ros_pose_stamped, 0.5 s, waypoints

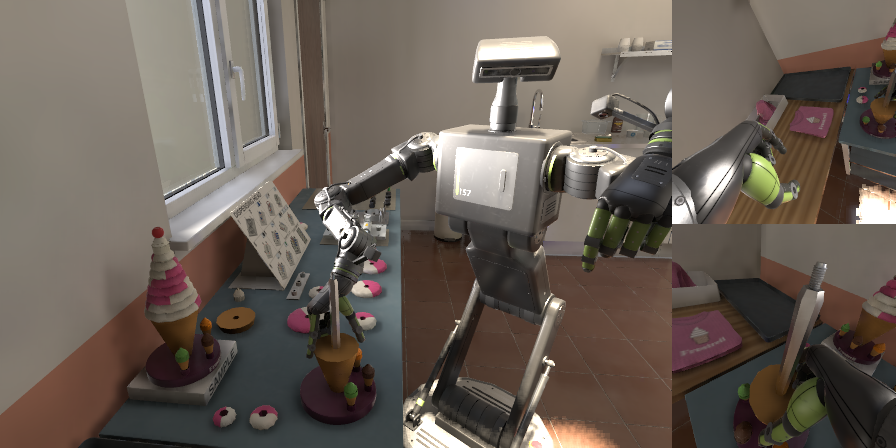R 594 -43 128, 16 41 -90, 94 -34 1, 70, tips 15 -12 123, 15 104 124, 6 43 74, -10 40 66, -22 39 59. L 472 354 412, -1 -18 -98, -100 7 0, 27, tips 15 -18 124, 15 -76 125, 6 -43 74, -10 -41 66, -22 -39 60. Base. Camera 1046 465 648, -64 -69 -35, -72 69 -4
right_pose: {position: {x: 0.5939, y: -0.0429, z: 0.1282}, orientation: {x: -0.796, y: -0.560, z: -0.191, w: 0.126}}
right_gripper: {position: 0.0703}
right_thumb: {thumb_x: 0.0150, thumb_y: -0.0118, thumb_z: 0.1227}
right_index: {index_x: 0.0152, index_y: 0.1038, index_z: 0.1243}
right_middle: {middle_x: 0.0064, middle_y: 0.0432, middle_z: 0.0741}
right_ring: {ring_x: -0.0098, ring_y: 0.0405, ring_z: 0.0659}
right_little: {little_x: -0.0218, little_y: 0.0394, little_z: 0.0591}
left_pose: {position: {x: 0.4720, y: 0.3535, z: 0.4123}, orientation: {x: 0.678, y: -0.730, z: 0.060, w: 0.064}}
left_gripper: {position: 0.0266}
left_thumb: {thumb_x: 0.0149, thumb_y: -0.0177, thumb_z: 0.1238}
left_index: {index_x: 0.0154, index_y: -0.0756, index_z: 0.1251}
left_middle: {middle_x: 0.0062, middle_y: -0.0431, middle_z: 0.0741}
left_ring: {ring_x: -0.0099, ring_y: -0.0405, ring_z: 0.0655}
left_little: {little_x: -0.0216, little_y: -0.0390, little_z: 0.0599}
base: {forward: 0.0000, left: 0.0000, turn_left: 0.000}

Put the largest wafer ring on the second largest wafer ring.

right_pose: {position: {x: 0.5848, y: -0.0848, z: 0.1635}, orientation: {x: -0.804, y: -0.550, z: -0.190, w: 0.119}}
right_gripper: {position: 0.0709}
right_thumb: {thumb_x: 0.0150, thumb_y: -0.0127, thumb_z: 0.1229}
right_index: {index_x: 0.0151, index_y: 0.1058, index_z: 0.1241}
right_middle: {middle_x: 0.0064, middle_y: 0.0432, middle_z: 0.0743}
right_little: {little_x: -0.0216, little_y: 0.0393, little_z: 0.0593}
left_pose: {position: {x: 0.4720, y: 0.3534, z: 0.4124}, orientation: {x: 0.678, y: -0.730, z: 0.061, w: 0.063}}
left_gripper: {position: 0.0268}
left_thumb: {thumb_x: 0.0151, thumb_y: -0.0182, thumb_z: 0.1238}
left_index: {index_x: 0.0154, index_y: -0.0749, index_z: 0.1249}
left_middle: {middle_x: 0.0062, middle_y: -0.0432, middle_z: 0.0742}
left_ring: {ring_x: -0.0099, ring_y: -0.0406, ring_z: 0.0654}
left_little: {little_x: -0.0214, little_y: -0.0390, little_z: 0.0600}
base: {forward: -0.0001, left: 0.0000, turn_left: 0.000}
